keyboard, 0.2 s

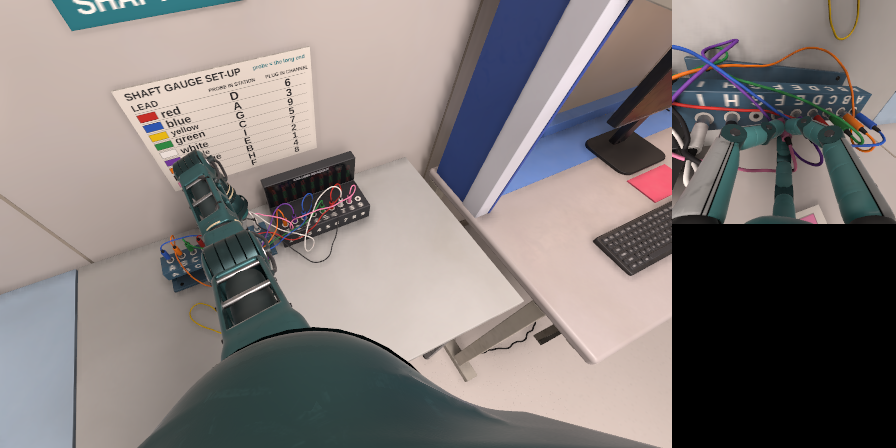R -303 705 454, -35 94 0, -93 -35 -4, 5, tips 0 -9 150, 9 5 152, -12 7 152. Base. Camera 1690, 0 82 57, 100 0 0

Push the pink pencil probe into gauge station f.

> f1 z29
